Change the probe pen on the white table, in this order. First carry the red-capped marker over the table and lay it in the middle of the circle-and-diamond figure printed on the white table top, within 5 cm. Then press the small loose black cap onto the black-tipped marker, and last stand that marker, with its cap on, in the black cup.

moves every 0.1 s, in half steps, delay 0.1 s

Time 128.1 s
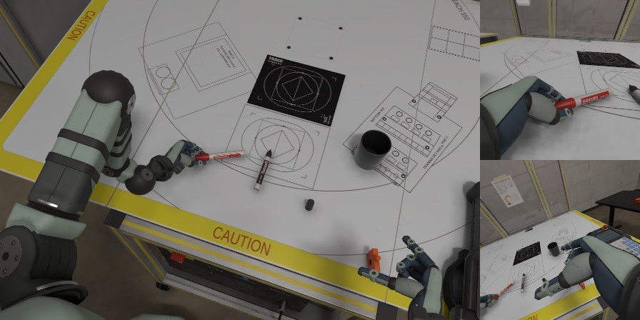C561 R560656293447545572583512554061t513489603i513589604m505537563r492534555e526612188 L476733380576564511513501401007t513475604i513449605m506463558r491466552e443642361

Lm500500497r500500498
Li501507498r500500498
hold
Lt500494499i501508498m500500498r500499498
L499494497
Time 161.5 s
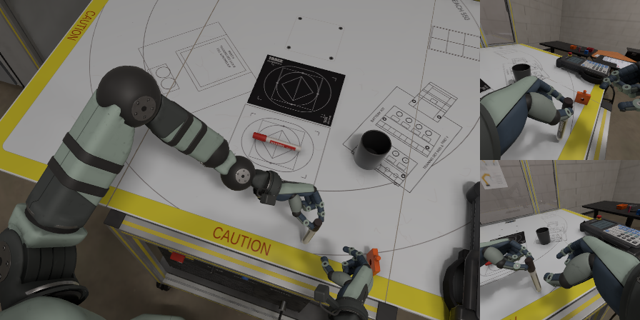C561 R549694303467557575592500540023t512515604i512564605m506537562r492534556e530620206 L542702324546559434419499442007t513475604i513449606m506463555r491464548e460619342

hold
L504474508500498500500
L510448520500492500500
L518432534499482497500
L527428544499472496500
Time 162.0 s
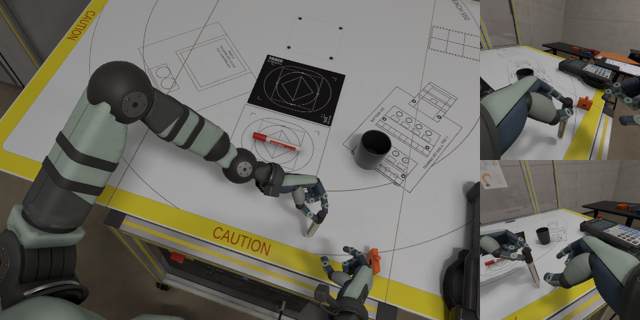C561 R549694303467557575592500540023t512515604i512564605m506537562r492534556e530620206 L544693329551558437423499436007t513475604i513449606m506463555r491464548e456613340

L539432557499468496500
L548440566499466496500
L555454573499466496500
L558464576500466494500
L560476577500464494500
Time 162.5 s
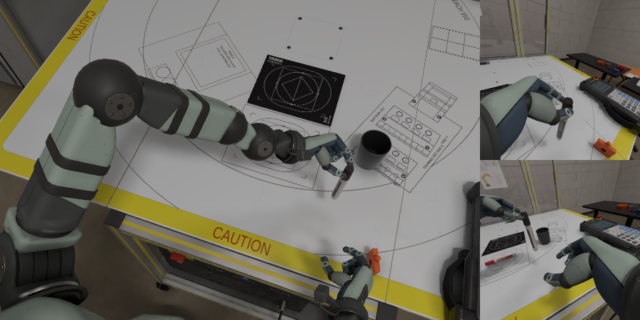C561 R549694303467557575592500540023t512515604i512564605m506537562r492534556e530620206 L559678349571555456447501415007t513475604i513449606m506463555r491464548e458609335

L561484577499464496500
L561494579499466496500
L560502577499466496500
L553506570499472496500
L548508562499480496500
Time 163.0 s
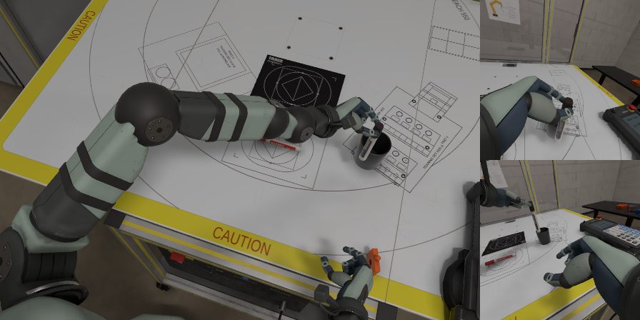C561 R549694303467557575592500540023t512515604i512564605m506537562r492534556e530620206 L576677371583551479475502403007t513475604i513449606m506463555r491464548e471620333

L539508552501488498500
L526508539
L512504521
hold
hold
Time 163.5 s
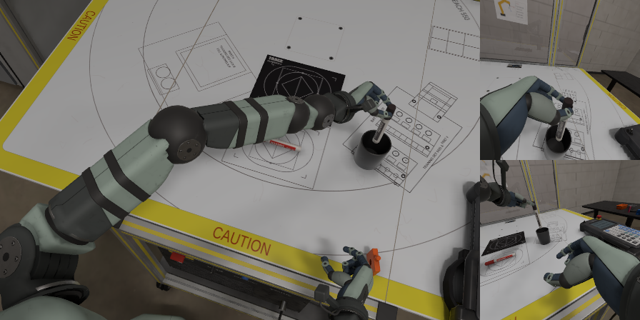C561 R549694303467557575592500540023t512515604i512564605m506537562r492534556e530620206 L583678381585551484480502402007t513475604i513449606m506463555r491464548e476632333

L497498497
hold
hold
Lt500494499i501508497
hold
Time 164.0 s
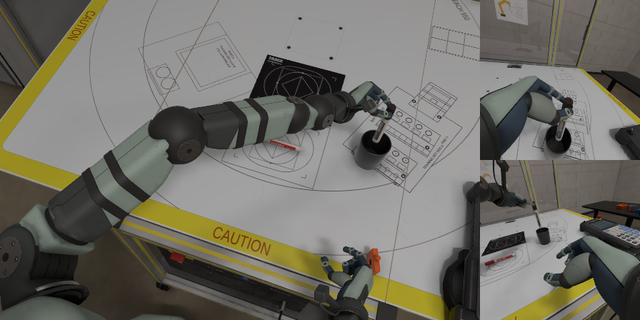C561 R549694303467557575592500540023t512515604i512564605m506537562r492534556e530620206 L583678381585551484480502402007t513475604i513449605m506463555r491464548e477632333

L497504497
L499532497501498498500
L498562499
L500576500501500498500
L499572502501500496500
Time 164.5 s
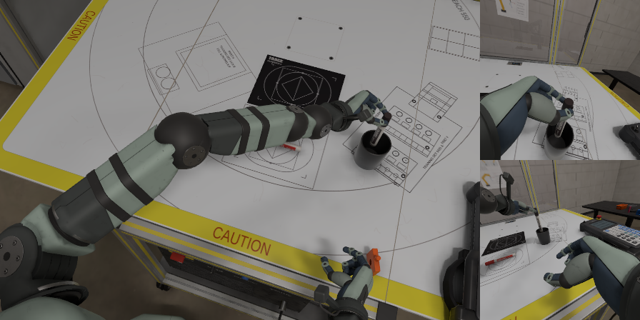C561 R549694303467557575592500540023t512515604i512564605m506537562r492534556e530620206 L583690381585550485480503402008t512477605i513450605m506463555r491464548e479639334

L498562499
L497550497
L495536496
L496522499
L497510497
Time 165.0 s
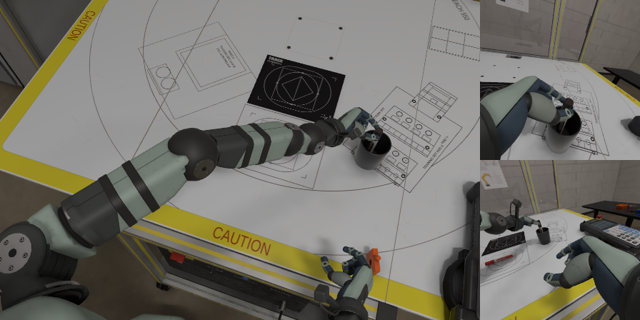C561 R549694303467557575592500540023t512515604i512564605m506537562r492534556e530620206 L583703381586549485481504402008t512477605i513450605m506463555r491464548e480650334

hold
hold
hold
Lt502492498i501506498
hold
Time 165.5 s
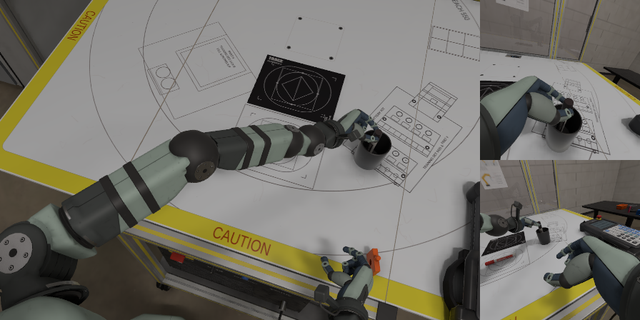C561 R549694303467557575592500540023t512515604i512564605m506537562r492534556e530620206 L583704381586549485481504402008t513477604i513450605m506463555r491464548e480650334

L496496499
hold
hold
hold
Lt500496499i500504499
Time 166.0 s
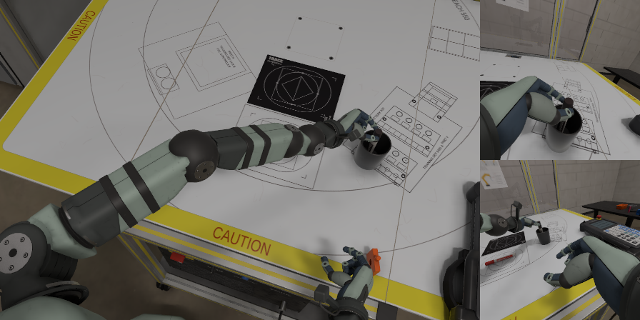C561 R549694303467557575592500540023t512515604i512564605m506537562r492534556e530620206 L583703381586549485481504402007t513476604i513450605m506463555r491464548e480650334

Lt500499500i500501500
Lt500501500i500499500
hold
Lt500501500i500499500
Lt500501500i500499500
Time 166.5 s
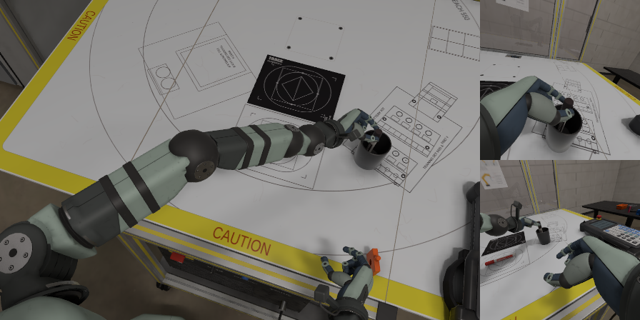C561 R549694303467557575592500540023t512515604i512564605m506537562r492534556e530620206 L583703381586549485481504402010t513478605i513448605m506463555r491464548e480650334

Lt501505500i500495500
Lt500508500i500490500m500500502r500501503
Lt500510500i500487500r500502505
Lt499508500i499489500m500501506r500502506
Lm500500505
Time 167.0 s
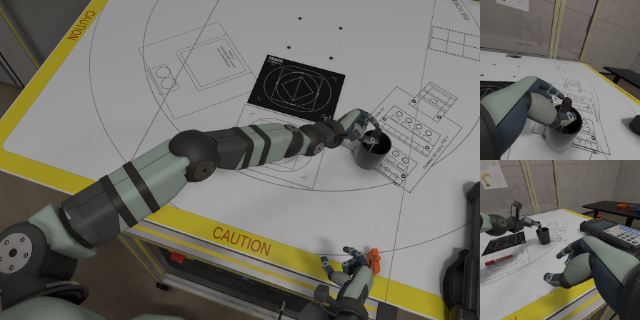C561 R549694303467557575592500540023t512515604i512564605m506537562r492534556e530620206 L583703381586549485481504402025t513487605i513436605m506463557r491466552e480650334

Li500497500m500500505r500500503
hold
hold
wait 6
L492494497
L483488500
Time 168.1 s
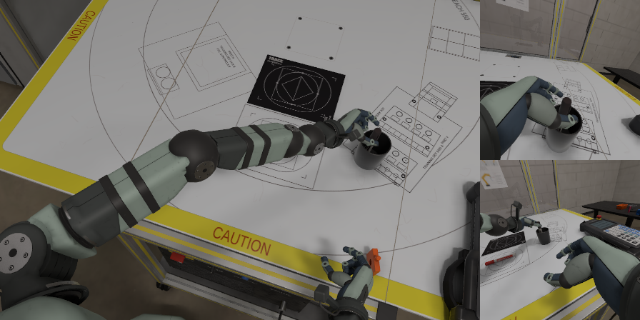C561 R549694303467557575592500540023t512515604i512564605m506537562r492534556e530620206 L583703381586549485481504402029t513490605i513433605m506463562r491466555e480649334

L471476502
L458460504
L449448505
L447440506
L450440508e470438506
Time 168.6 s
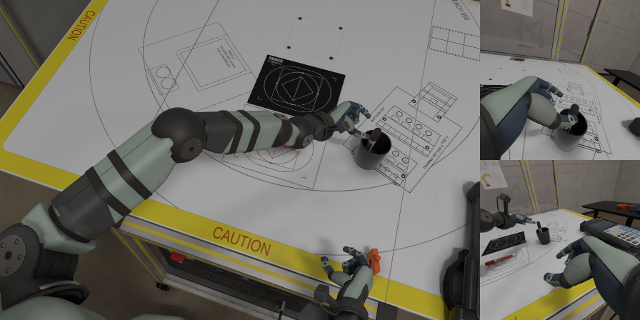C561 R549694303467557575592500540023t512515604i512564605m506537562r492534556e530620206 L573694383586549485481504402029t513490605i513433605m506463562r491466555e472632339

L457448506e473450503
L471462502
L485482501
hold
hold
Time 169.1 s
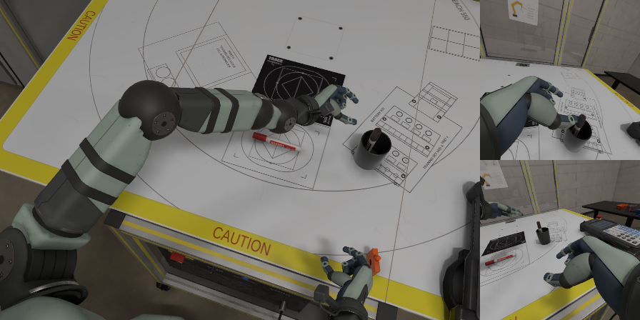C561 R549694303467557575592500540023t512515604i512564605m506537562r492534556e530620206 L565684384586549485481504402029t513490605i513433605m506463562r491466555e467623339

hold
hold
hold
hold
hold
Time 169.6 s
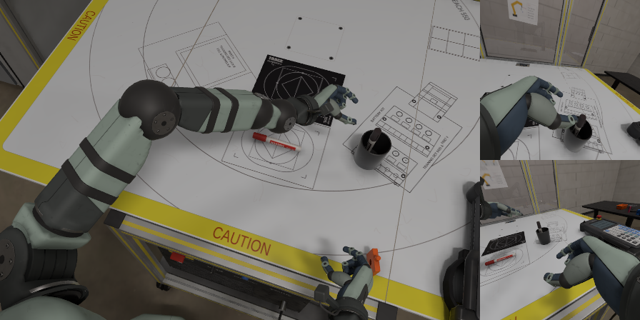C561 R549694303467557575592500540023t512515604i512564605m506537562r492534556e530620206 L565685384586549485481504402029t513490605i513433605m506463562r491466555e467623340

hold
hold
hold
hold
hold
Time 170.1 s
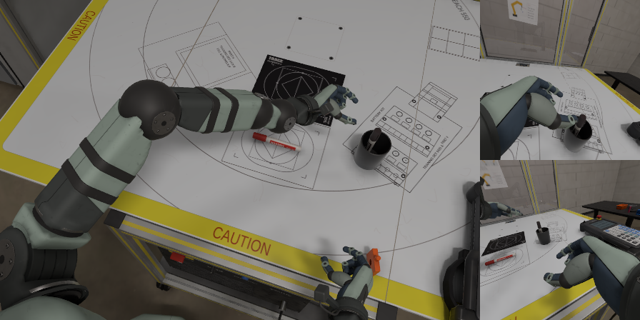C561 R549694303467557575592500540023t512515604i512564605m506537562r492534556e530620206 L566685384586549485481504402029t513490605i513433605m506463562r491466555e467623340

done
